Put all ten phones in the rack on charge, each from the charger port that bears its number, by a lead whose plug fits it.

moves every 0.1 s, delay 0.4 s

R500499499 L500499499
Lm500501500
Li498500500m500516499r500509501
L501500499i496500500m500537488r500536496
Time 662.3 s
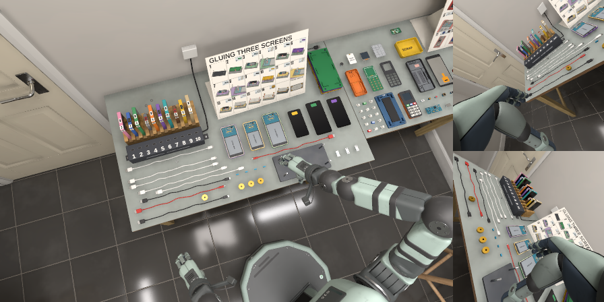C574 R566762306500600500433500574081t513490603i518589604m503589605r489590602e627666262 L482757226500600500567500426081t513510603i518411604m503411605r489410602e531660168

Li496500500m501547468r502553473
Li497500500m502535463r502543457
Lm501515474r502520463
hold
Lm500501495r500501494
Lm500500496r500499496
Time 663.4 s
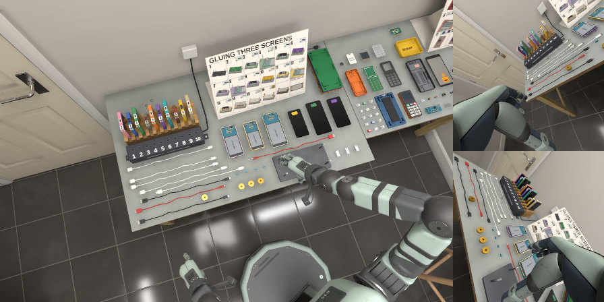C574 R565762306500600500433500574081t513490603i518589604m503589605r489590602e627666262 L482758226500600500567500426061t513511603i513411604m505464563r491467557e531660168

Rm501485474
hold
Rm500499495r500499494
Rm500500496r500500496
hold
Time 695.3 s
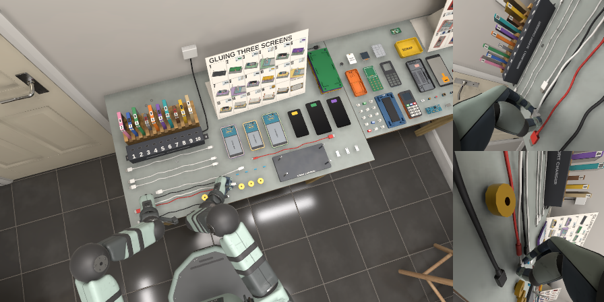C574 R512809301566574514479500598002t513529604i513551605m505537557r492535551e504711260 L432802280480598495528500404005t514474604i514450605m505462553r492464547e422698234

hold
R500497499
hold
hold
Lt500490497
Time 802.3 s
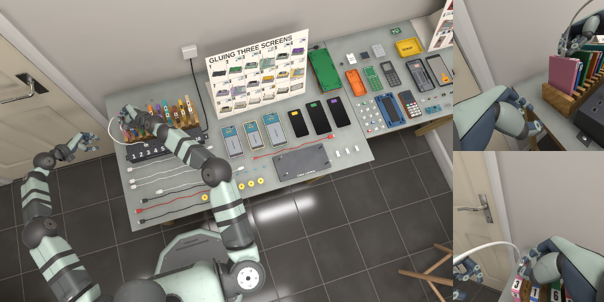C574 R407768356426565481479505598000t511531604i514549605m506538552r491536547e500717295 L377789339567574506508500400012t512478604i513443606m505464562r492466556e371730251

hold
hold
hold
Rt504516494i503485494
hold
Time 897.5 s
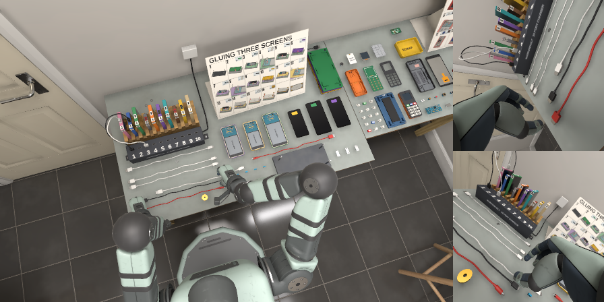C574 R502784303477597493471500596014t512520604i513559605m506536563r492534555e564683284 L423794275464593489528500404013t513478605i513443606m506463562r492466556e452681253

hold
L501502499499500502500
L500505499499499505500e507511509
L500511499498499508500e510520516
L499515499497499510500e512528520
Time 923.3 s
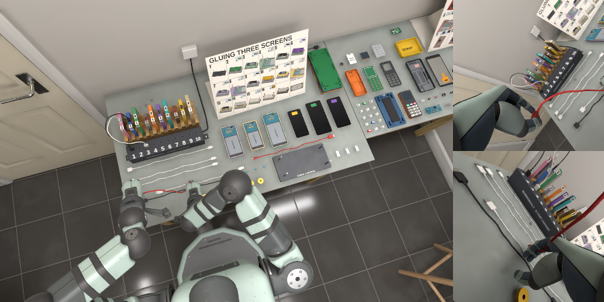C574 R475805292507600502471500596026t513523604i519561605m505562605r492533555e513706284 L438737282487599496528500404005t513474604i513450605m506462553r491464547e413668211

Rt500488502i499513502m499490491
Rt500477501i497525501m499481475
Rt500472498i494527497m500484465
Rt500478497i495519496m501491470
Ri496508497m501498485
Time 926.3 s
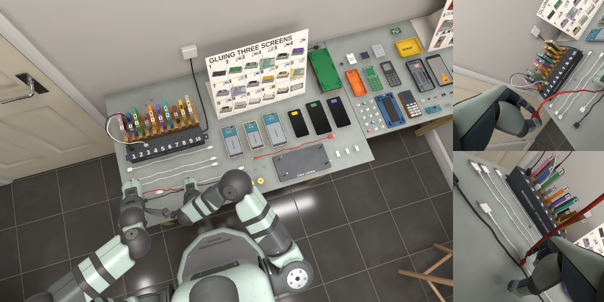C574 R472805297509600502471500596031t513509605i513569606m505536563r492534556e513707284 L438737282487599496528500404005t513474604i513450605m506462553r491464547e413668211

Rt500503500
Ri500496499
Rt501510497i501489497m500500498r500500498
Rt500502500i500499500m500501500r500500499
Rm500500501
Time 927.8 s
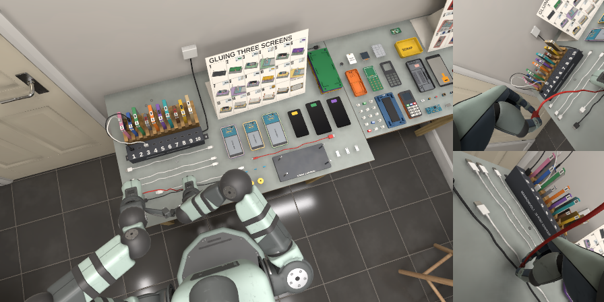C574 R471805298509600502471500596002t513529605i513550606m505537562r492534556e513707285 L438737282487599496528500404005t513474604i513450605m506462553r491464547e413668211

Ri502491496
Rt501509497i501491497r500500497
Rm500500497
Rr500500498
Rm500500497r500500498
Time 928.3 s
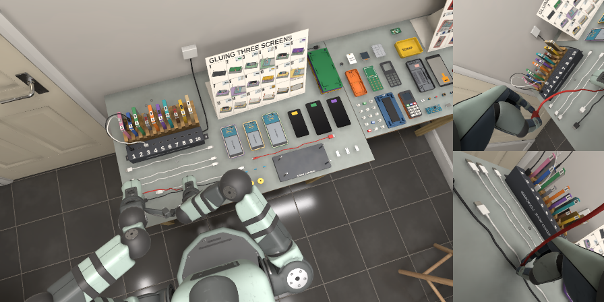C574 R471805298509600502471500596000t513530604i514547605m505537560r492534554e513707285 L438737282487599496528500404005t513474604i513450605m506462553r491464547e413668211

hold
Rm500500497r500500498
hold
Rm500500498r500500498
hold
Rm500501498r500501498
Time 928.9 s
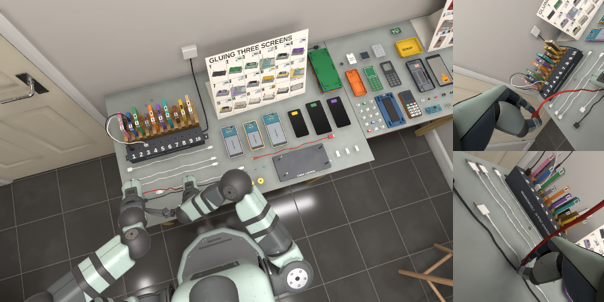C574 R471805298509600502471500596000t513531604i513548606m505537555r492534550e513707285 L438737282487599496528500404005t513474604i513450605m506462553r491464547e413668211

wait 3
R502500500501500501500i502490497r500501499
R503500500
R504501499502500501500
R504501499
R504501499502500500500
R504501500502500500500
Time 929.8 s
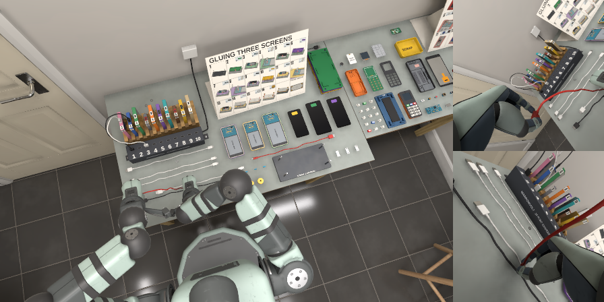C574 R471806298508600503471499596000t513531604i514548606m505538553r492535547e513707285 L438737282487599496528500404005t513474604i513450605m506462553r491464547e413668211

R504501500
R504501499501500501500
R505501499502500501500
hold
R504501500502500500500
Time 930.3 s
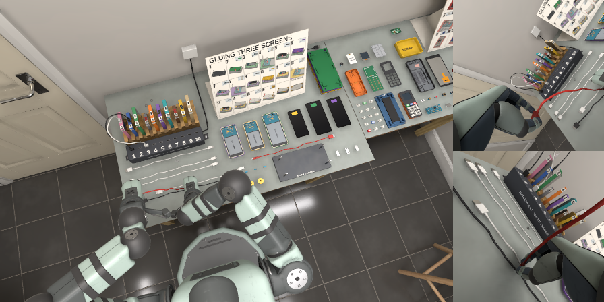C574 R472806298507600506471496596000t513531604i514547606m505538553r492536547e513707284 L438737282487599496528500404005t513474604i513450605m506462553r491464547e413668211

R504501500
R504501499502500500500
R504501499
hold
hold
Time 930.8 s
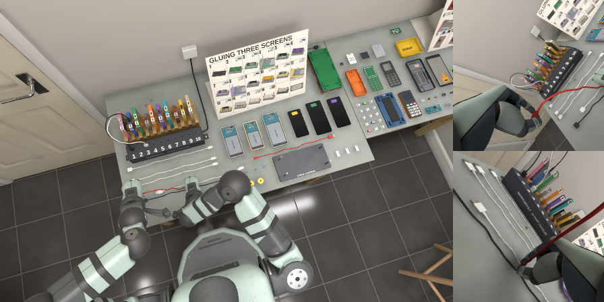C574 R473805298506599509471493595000t513531604i514547606m505538553r492536547e512707284 L438737282487599496528500404005t513474604i513450605m506462553r491464547e413668211

hold
R502500500
hold
hold
R502501499
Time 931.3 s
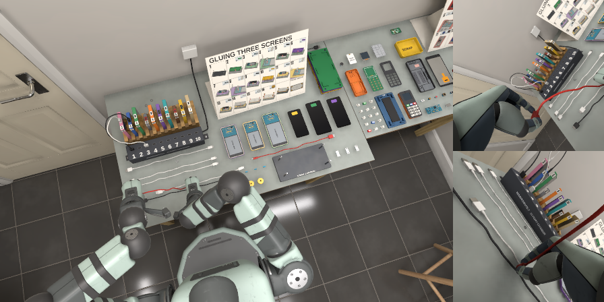C574 R474805298505599511471491595000t513531604i514547606m505538553r492536547e512707283 L438737282487599496528500404005t513474604i513450605m506462553r491464547e413668211

hold
hold
hold
Rt501509497i501489496r500501500
hold
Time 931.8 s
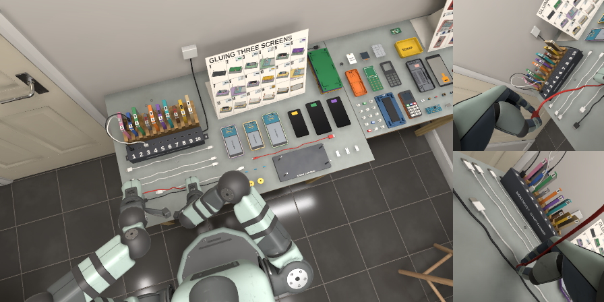C574 R474805298505599511471491595000t513531604i514547606m505538553r492536547e512707283 L438737282487599496528500404005t513474604i513450605m506462553r491464547e413668211

hold
R502502499
hold
hold
hold
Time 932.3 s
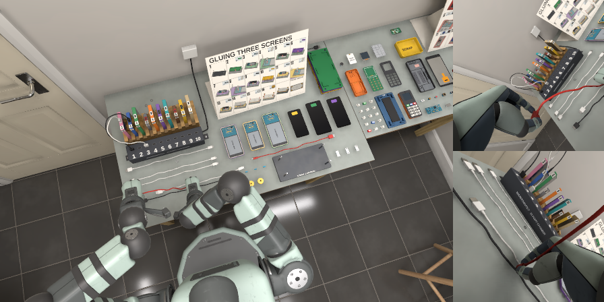C574 R474805298506599511471491595000t513530604i513547606m505538553r492536547e512707283 L438737282487599496528500404005t513474604i513450605m506462553r491464547e413668211

hold
R502502500500501499500
R502502500501501498500
R502501500501500497500
R502502499501500497500
hold
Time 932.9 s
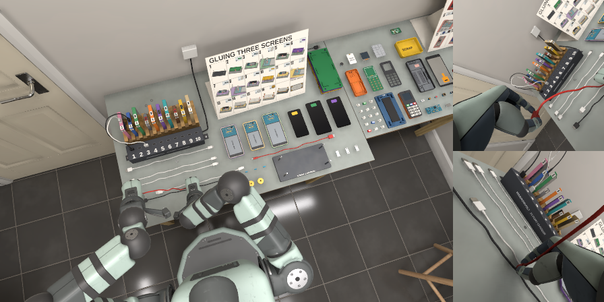C574 R474805298506599511471491595000t513530604i513547606m505538553r492537547e511707283 L438737282487599496528500404005t513474604i513450605m506462553r491464547e413668211

R503502500500500497500
R502500500500500497500
R502501499501501497500
R502502499501501498500
R502501499501500498500
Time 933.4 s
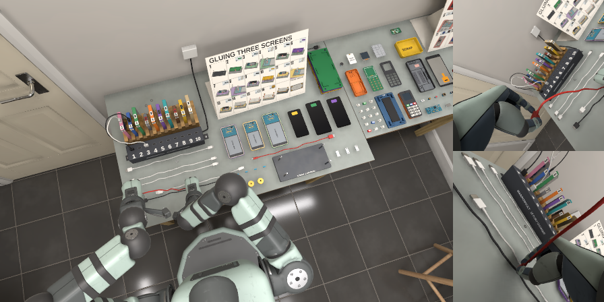C574 R474806298509599512471491595000t513530604i513547606m505538553r492537547e510708282 L438737282487599496528500404005t513474604i513450605m506462553r491464547e413669211

R502501500
R502502500
hold
hold
hold
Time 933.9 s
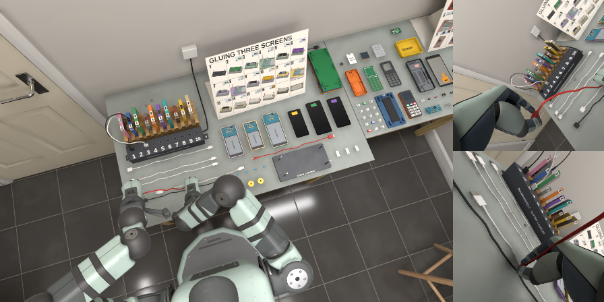C574 R474806299513598513471491595000t513530604i513547606m505538553r492537547e508708281 L438737282487599496528500404005t513474604i513450605m506462553r491464547e413668211

hold
R502501499
hold
hold
hold
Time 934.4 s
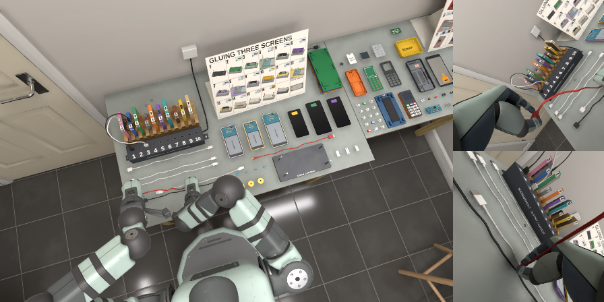C574 R474806299514598514471491595000t513530604i513547606m505538553r492537547e508708281 L438737282487599496528500404005t513474604i513450605m506462553r491464547e413668211

R501497500t500509497 L501503502501499499500
R501492500 L501507504501497497500
R501486500t500508498i502491497 L500512507502495494500
R502481500t500505499i501494498m500500501r500499501 L500516510503493493500
R502478500499500501500t500504499i501495498m500499502r500499502 L500519511504492492500
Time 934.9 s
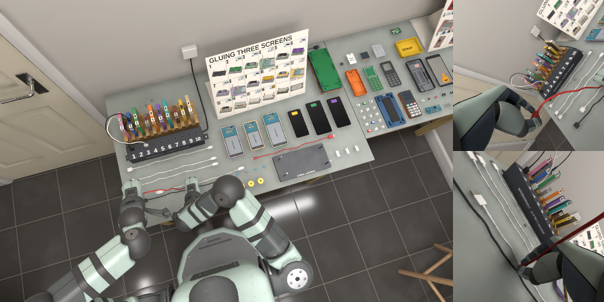C574 R475806299514598514471491595000t513530604i513547606m505538553r492537547e508708281 L438737282487599496528500404005t513474604i513450605m506462553r491464547e413668211

R502477503499500503500m500499503r500499503 L501520512505491492500
R504479507499500504500 L501520512505490492500
R506481512499500504500m500500502 L501520512505490492500
R507482516499500504500 L501521512506490492500
R507482518499499504500 L501521512506490492500
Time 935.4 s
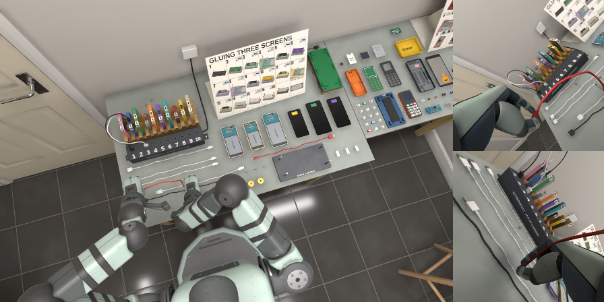C574 R475797299513598513471491595000t512530605i514547605m505537554r492536548e513700281 L437745288499600500539501408005t513474604i513450605m506462553r491464547e410672217

R507483520498499504500 L502520511505490492500
R507483522498500504500 L502519510505490492500
R506483523499500504500 L503519510506491492500
R505483523499499504500 L503519510506491492500
R502482521499500504500 L503519510506490493500
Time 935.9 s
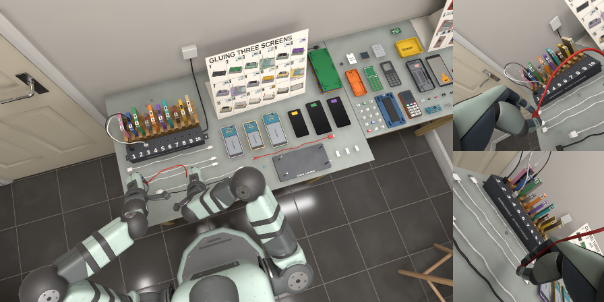C574 R477789306507599511471491595000t512529605i514547605m505537556r492535550e522695284 L438755294511599509553502416005t513474604i513450605m506462553r491464547e409676224

R500482520499500504500 L504518510506490493500
R498482518499500503500t501505499r500499501e515499504 L506518510506492494500e502515521
R496481519500500503500 L506519509506493494500
R494481519 L507518510506493495500
R493480520500500502500 L507518510507492495500
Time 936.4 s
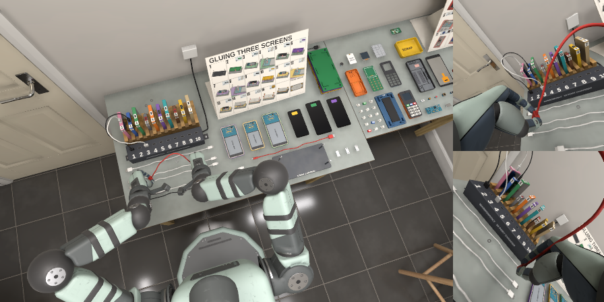C574 R478779318499600508472492596000t512529605i514547605m505537556r492535550e538690288 L439766301523595523569501428005t513474604i513450605m506462553r491464547e409683234

R493480520499501502500 L509517510507492496500
R493481521499501503500 L510517510507493496500
R491481522t502506499i500496499 L511516510507493495500
R489481522500500502500 L511516509506492495500
R487481520500500502500 L511514509506493496500
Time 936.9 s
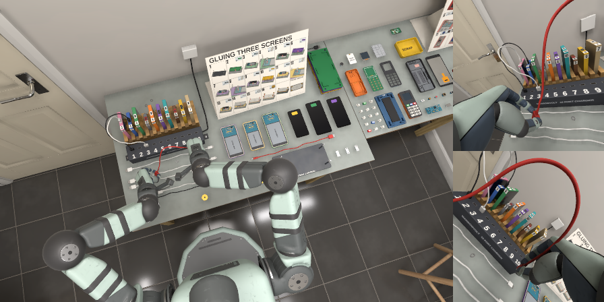C574 R475770329495600507472492596000t512529605i514547605m505537556r492534551e541689288 L442776307528589537578501438005t513474604i513450605m506462553r491464547e413690245

R489483517500500502500 L511512508506494496500
R491486514 L509510506505495497500
R493490510500500501500 L507507504503496498500
R496494504
Rt500504498i501494498
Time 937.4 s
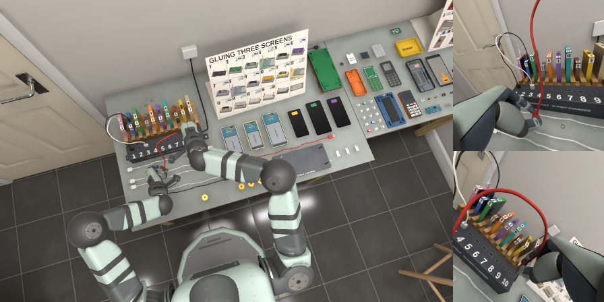C574 R469760340491599506473492596000t513530605i513548606m505537556r492534551e538689287 L448784313529582550586501449005t513474604i513450605m506462553r491464547e422697256

R500499499
hold
hold
hold
hold
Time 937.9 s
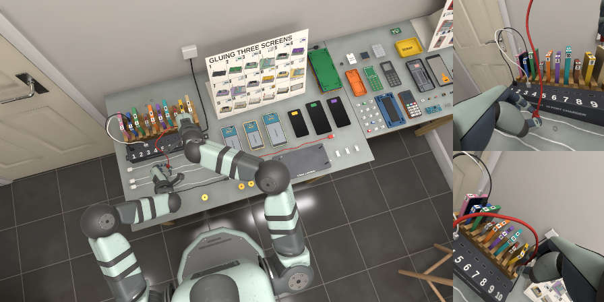C574 R467757344490599506473492596000t513530605i513548606m505537556r492534551e536689287 L450786315529579554588501453005t513474604i513450605m506462553r491464547e425699259

hold
L500499499
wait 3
B502504500
B508514500
L499500499 B515529500
B522541500
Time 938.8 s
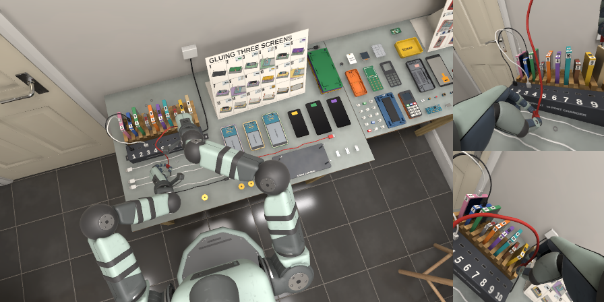C574 R467757344490599506473491596000t513530604i513547605m505537556r492534551e536690287 L449786315529579554588501453005t513474604i513450605m506462553r491464547e425699258

B525547501
B524545501
B519537501
B511522500
hold
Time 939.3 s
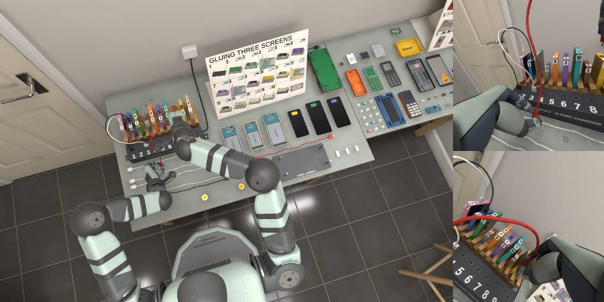C574 R453757347490599506473491596000t513530604i513547605m505537556r492534551e518690290 L436786318529579554588501453005t513474604i513450605m506462553r491464547e407699262

hold
hold
hold
hold
hold
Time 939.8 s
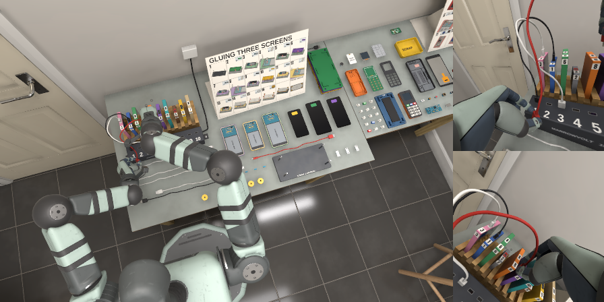C574 R437757350491599506473492596000t513530604i513547605m505537556r492534551e508689292 L419787320529579554588500453005t513474604i513450605m506462553r491464547e396699264

hold
R503498498
hold
hold
hold
